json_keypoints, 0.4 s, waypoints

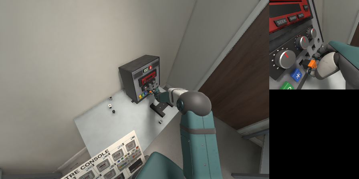R 535 501 103, -4 68 -73, 100 0 -6, 18, tips 15 31 124, 21 63 125, 3 64 125. Base. Head 42 48. Camera -2 226 790, 50 45 -74, 67 -74 0
{"arm": {"points": [539.8, 419.4, 190.9, 516.4, 501.1, 104.1, 554.1, 500.9, 102.0], "thumb": [14.9, 31.1, 123.8], "index": [21.4, 63.4, 125.1], "middle": [3.4, 64.4, 124.6]}, "base": [0.0, 0.0, 0.000], "head": [0.738, 0.837]}

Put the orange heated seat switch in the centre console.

{"arm": {"points": [535.5, 415.4, 180.2, 523.8, 504.2, 99.4, 547.0, 503.5, 98.7], "thumb": [15.7, 49.4, 117.7], "index": [20.3, 52.3, 121.2], "middle": [4.1, 56.4, 121.6]}}
